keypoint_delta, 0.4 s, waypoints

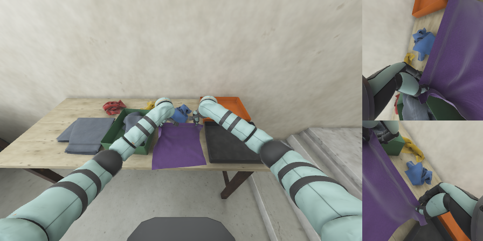R 87 506 490, 2 100 -9, -21 9 97, 0, tips 13 34 103, 18 45 105, 3 45 104. L -113 507 481, -40 91 -9, -17 -17 -97, 0, tips 12 -36 104, 17 -46 105, 3 -45 105. Base. Head 0 40. Camera 1429, 0 70 71, 100 0 0

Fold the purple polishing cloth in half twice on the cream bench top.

R503501502500499500501499500t500504499i500497499m500499499 L498496505514506500514506500t501494498i500505498m500502499 B500500500
